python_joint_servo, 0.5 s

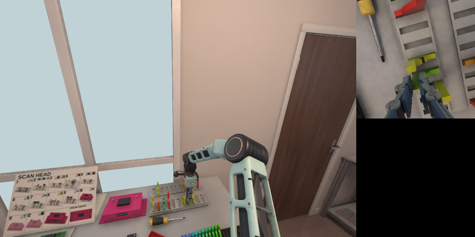R joints 33 50 39 93 -38 51 -69, 566 -59 80, 0 0 -100, 100 0 0, 13. Torso joints 453. Base. Camera 12 117 757, 94 -18 -28, -19 -98 0
arm.servo_j([0.580, 0.877, 0.686, 1.617, -0.670, 0.897, -1.208])
arm.gripper.move(0.013)
torso.move(0.453)
base.move(0.000, 0.000, 0.000)

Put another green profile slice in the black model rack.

arm.servo_j([0.594, 0.837, 0.709, 1.612, -0.641, 0.938, -1.227])
arm.gripper.move(0.008)
